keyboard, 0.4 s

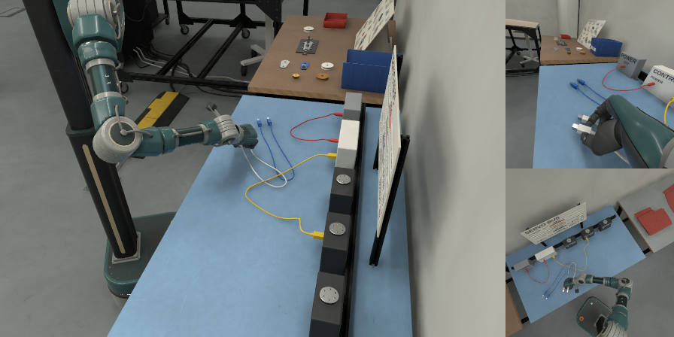R -72 804 1140, -23 87 43, 82 -6 57, 1, tips 16 34 124, 16 57 125, 6 44 69, -10 40 61, -21 40 55. Base. Camera 845, -2 63 78, 100 3 0

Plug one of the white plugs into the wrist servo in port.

> d4 r29 s6 x1 middle 0 0 -3 ring 0 0 -2 little 0 0 -3
